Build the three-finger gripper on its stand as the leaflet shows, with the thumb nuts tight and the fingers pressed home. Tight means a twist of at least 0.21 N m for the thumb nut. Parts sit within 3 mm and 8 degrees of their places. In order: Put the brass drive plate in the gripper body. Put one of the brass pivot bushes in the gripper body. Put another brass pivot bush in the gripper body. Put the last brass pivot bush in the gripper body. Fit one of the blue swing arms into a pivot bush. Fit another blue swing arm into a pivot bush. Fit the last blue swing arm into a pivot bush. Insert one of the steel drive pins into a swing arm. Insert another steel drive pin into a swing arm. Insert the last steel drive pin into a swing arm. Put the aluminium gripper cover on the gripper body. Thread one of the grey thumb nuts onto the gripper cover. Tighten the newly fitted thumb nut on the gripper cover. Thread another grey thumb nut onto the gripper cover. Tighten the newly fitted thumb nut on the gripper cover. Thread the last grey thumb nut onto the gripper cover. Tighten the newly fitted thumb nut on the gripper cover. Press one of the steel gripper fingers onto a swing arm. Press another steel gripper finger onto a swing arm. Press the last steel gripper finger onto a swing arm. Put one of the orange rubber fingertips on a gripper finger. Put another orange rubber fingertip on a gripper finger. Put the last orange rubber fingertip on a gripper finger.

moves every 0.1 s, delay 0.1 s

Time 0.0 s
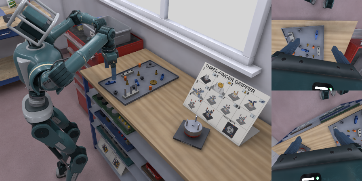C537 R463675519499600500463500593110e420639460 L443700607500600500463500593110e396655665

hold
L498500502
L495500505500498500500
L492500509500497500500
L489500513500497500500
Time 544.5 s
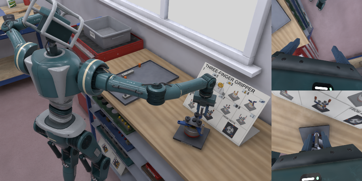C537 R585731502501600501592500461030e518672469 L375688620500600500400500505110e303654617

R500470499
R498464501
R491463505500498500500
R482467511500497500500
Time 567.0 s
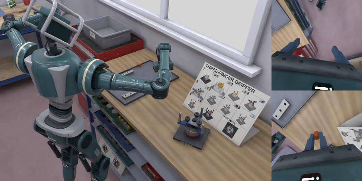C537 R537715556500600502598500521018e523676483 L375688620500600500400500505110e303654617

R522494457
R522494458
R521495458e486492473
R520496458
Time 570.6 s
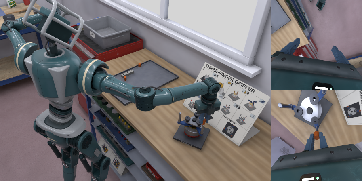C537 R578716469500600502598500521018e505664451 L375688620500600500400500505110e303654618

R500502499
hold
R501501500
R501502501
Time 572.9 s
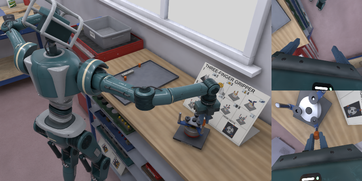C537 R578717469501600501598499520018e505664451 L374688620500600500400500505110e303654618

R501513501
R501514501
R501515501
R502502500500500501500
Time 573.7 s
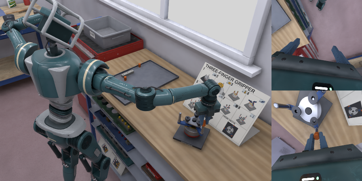C537 R578718469500600501598500520018e505664451 L375688620500600500400500505110e303654618

hold
R499500501
R499498501
hold
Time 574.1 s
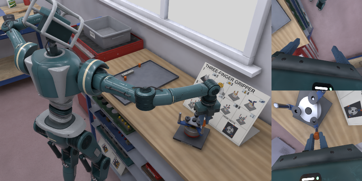C537 R578718469500600501598499520018e505664451 L375687620500600500400500505110e303654617

R500499500
R500499500
R500498500
R500498499
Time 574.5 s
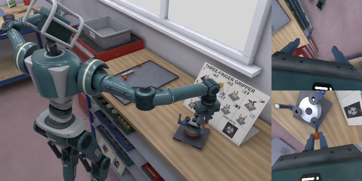C537 R578717469501600501598499520018e505664451 L375687620500600500400500505110e303654618

hold
R500498500
R499497500
R499497500
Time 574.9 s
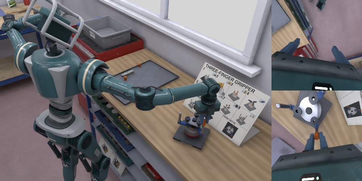C537 R578717469500600501598499520018e505664451 L375687620500600500400500505110e303654618

R500499500
hold
hold
hold
R500499500
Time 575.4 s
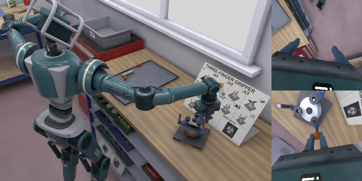C537 R578716469500600501598499520018e505664451 L375687620500600500400500505110e303654618

R500498500
R500496500
R500493500
R500491500
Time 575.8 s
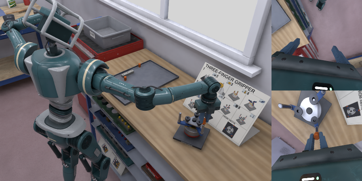C537 R578714469501600501598499520018e505663451 L375687620500600500400500505110e303654618

R500489500
R500488500
R500488500
R500489500
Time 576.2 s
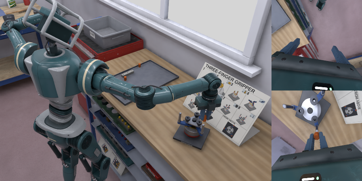C537 R578709469501600501598499520018e505663451 L375688620500600500400500505110e303654618

R500492500
R500495500
R500497500
hold
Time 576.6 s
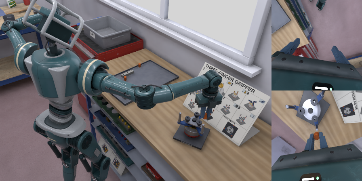C537 R578706469501600501598499520018e505662451 L375688620500600500400500505110e303654618

hold
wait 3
R498500502
R495500506
R491500511
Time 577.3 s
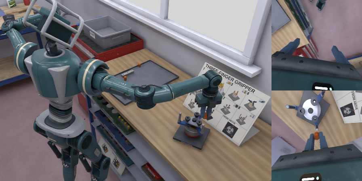C537 R577706469500600501598499520018e505662451 L375688620500600500400500505110e303654618

R487500517
R482501522
R477501527501500501500e493501492
R473501531
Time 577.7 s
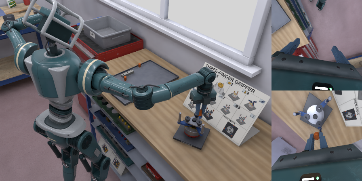C537 R572706477501600501598499520018e502661449 L375688620500600500400500505110e303654618

R471501534502499501500
R471501536502499501500
R472500537503500501500
R471502537503500501500e500504500
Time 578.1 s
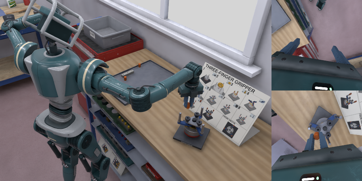C537 R561707489500600503598499521018e499661446 L375688620500600500400500505110e303654618

R471504536503500501500
R471506536504500501500
R472511535504500502500
R474520531503500502500
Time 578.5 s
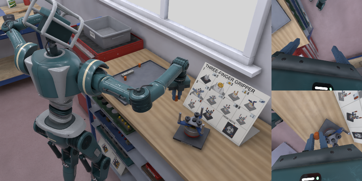C537 R547708508499600507598499521018e500662446 L375687620500600500400500505110e303655618

R478528527503500501500
R483536520503500501500
R488540514503500501500
R494542508504500501500e504504503
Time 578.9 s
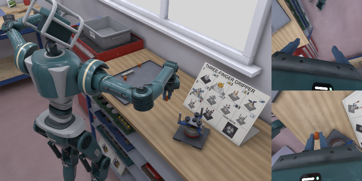C537 R537720520497599512598500521018e502662448 L375688620500600500400500505110e303654618

R499542503
R500541501503500500500
R500538500
R500530500
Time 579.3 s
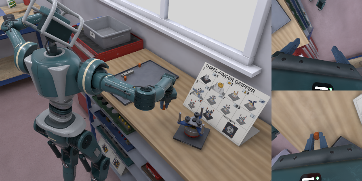C537 R535739522496599516598501521018e504664450 L375688620500600500400500505110e303654617

R500523499 L500500500
R500516499
R500510500
R500505500
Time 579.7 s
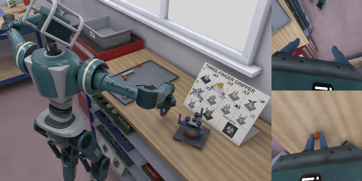C537 R535750522496599517598500521018e507664453 L375688620500600500400500505110e303654617

hold
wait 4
R501501500
hold
R500502501
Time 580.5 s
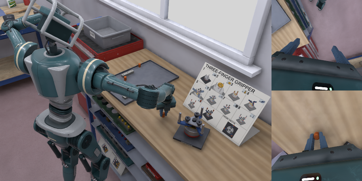C537 R536752522496599517598500521018e507665454 L375688620500600500400500505110e303654617

R499502501
R499502500
R499502500
R500502500
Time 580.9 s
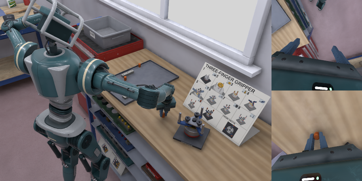C537 R535752522496599517598500521018e508665454 L375688620500600500400500505110e303654617

R500502500
R500502500
R500502501
R500502501
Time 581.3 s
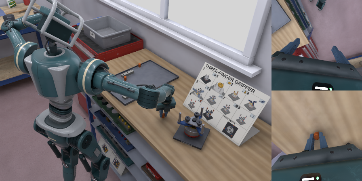C537 R535753522496599517598500521018e508665454 L375688620500600500400500505110e303654617

R500502500
R500502500
R500502500
R501502500
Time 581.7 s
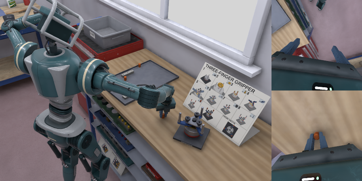C537 R535754522496599517598500521018e508665455 L375688620500600500400500505110e303654617

R501502500
R500500500
hold
hold
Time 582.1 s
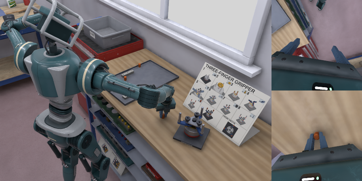C537 R535755522496599517598500521018e509665455 L375688620500600500400500505110e303654617

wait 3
R501500500500500500515
R501500500500500500514
R500500500
hold
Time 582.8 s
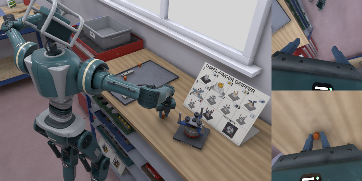C537 R536755522496599517598500521030e509665455 L375688620500600500400500505110e303654617

hold
hold
R500497499
R500493499
R501486500500499500503
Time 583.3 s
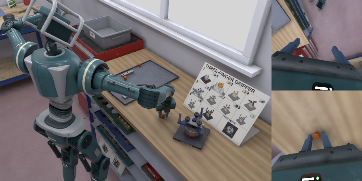C537 R535754522496599517598500521032e508665455 L375688620500600500400500505110e303654617

R501479500
R500471500
R499464501500501500495
R499459501499501500500
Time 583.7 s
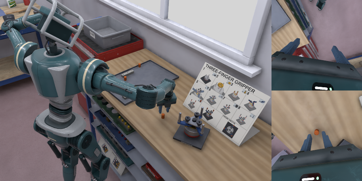C537 R536743522496599517598500521035e506663452 L375688620500600500400500505110e303654617

R501456500497500499500
R503455498496499499500e497502497
R505457494496500500500
R510460487496500500500
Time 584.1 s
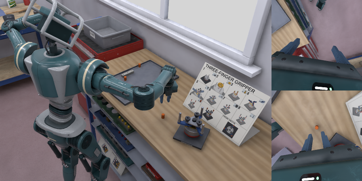C537 R536723522497599513598500521030e503662449 L375688620500600500400500505110e303654618

R516464479496500499500
R521474472497500499500
R526483468497500499500
R528491465496500499500e497500496
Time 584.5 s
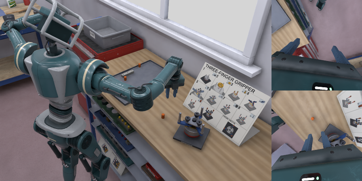C537 R544709511499600508598500521030e501661447 L375688620500600500400500505110e303654618

R529496464496500499500
R529499464497500499500
R528500464497500499500
R529500465
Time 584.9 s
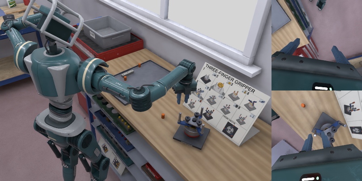C537 R556707495500600503598500521030e500660446 L375688620500600500400500505110e302653617

R529500466499500500500
R529500466e506504506
R529502465
R526511468
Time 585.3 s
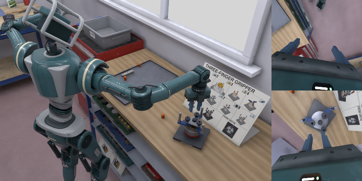C537 R569707480499600502598500521030e501661447 L375688620500600500400500505110e302654617

R522521472
R514530482
R507534492
R503530499
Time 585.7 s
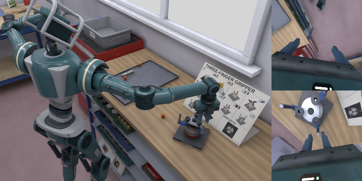C537 R577718469499600502598500521030e504663450 L375688620500600500400500505110e303654617

R501524501
R500517501
R500510500
R500504500
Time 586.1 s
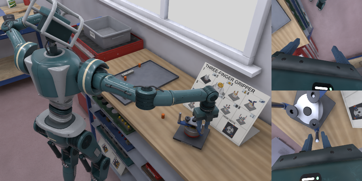C537 R578727469500600501598500521030e505664451 L375688620500600500400500505110e303654617

R500501500
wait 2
R500501500
R500503500500500500488
R501505499
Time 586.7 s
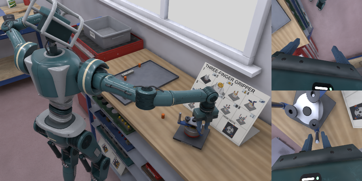C537 R578728469500600501598500521030e505664451 L375688620500600500400500505110e303654618

R501506499
R500507500
R500507500
R500505500
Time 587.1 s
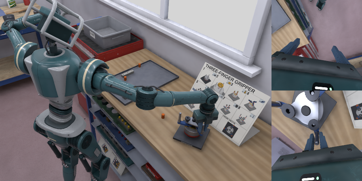C537 R578731469500600501598500521018e506664452 L375688620500600500400500505110e303654618

hold
R500501500
hold
hold
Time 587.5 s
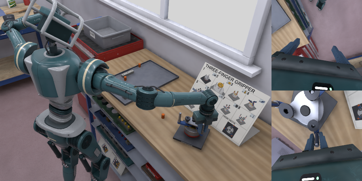C537 R578732469500600501598500521018e506665452 L375688620500600500400500505110e303654618

hold
R500500500500500500490
hold
hold
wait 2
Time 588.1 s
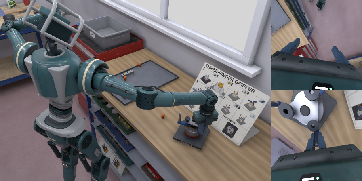C537 R578732469500600501598500521011e506665452 L375688620500600500400500505110e303654618

R500500500500500500496
hold
hold
hold
hold
hold
hold
R500499500
hold
hold
R500498500
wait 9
R500499500
R500500500
hold
hold
R500500500500500500519
hold
hold
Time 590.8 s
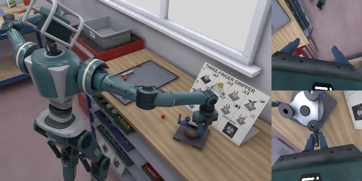C537 R578732469500600501598500521022e506665452 L375688620500600500400500505110e303654618

hold
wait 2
R500497500
R500492500
R500485500e498501497
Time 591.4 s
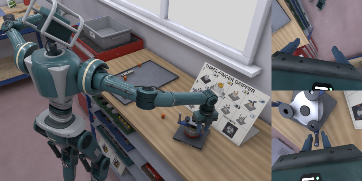C537 R578732469500600501598500521030e506664452 L375688620500600500400500505110e303654618

R500478499
R501470499
R501464500
R495461506
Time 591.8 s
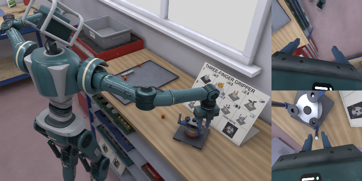C537 R578722469500600501598500521030e505664451 L375688620500600500400500505110e302653617

R488463513
R480475523
R474490532500500500506e491499492
R471499536
